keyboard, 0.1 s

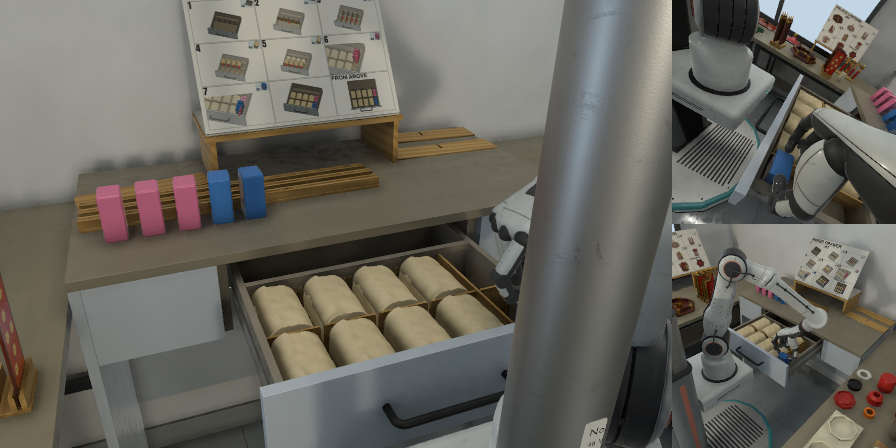R 293 472 696, 9 99 -13, -94 4 -34, 27, tips 23 33 155, 24 99 157, 9 64 90, -14 61 80, -31 60 72. Base. Camera 583, -1 44 90, 100 1 0

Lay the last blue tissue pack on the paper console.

> r3 w1 x15
